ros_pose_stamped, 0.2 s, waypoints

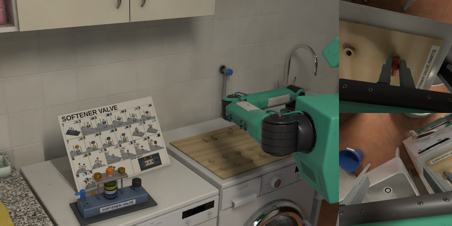R 460 -334 216, 0 0 -100, 0 100 0, 110. L 596 -121 45, 0 -1 -100, -95 -32 0, 16. Base. Camera -1030 911 869, 90 -25 -37, -26 -97 2
right_pose: {position: {x: 0.4605, y: -0.3338, z: 0.2158}, orientation: {x: 0.000, y: -1.000, z: -0.001, w: 0.001}}
right_gripper: {position: 0.1100}
left_pose: {position: {x: 0.5961, y: -0.1209, z: 0.0451}, orientation: {x: 0.812, y: -0.583, z: 0.000, w: 0.003}}
left_gripper: {position: 0.0156}
base: {forward: 0.0000, left: 0.0000, turn_left: 0.000}

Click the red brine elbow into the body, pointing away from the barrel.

right_pose: {position: {x: 0.4605, y: -0.3341, z: 0.2156}, orientation: {x: 0.000, y: -1.000, z: 0.000, w: 0.001}}
left_pose: {position: {x: 0.5961, y: -0.1207, z: 0.0475}, orientation: {x: 0.812, y: -0.583, z: 0.000, w: 0.003}}
left_gripper: {position: 0.0066}
base: {forward: -0.0001, left: 0.0002, turn_left: 0.000}
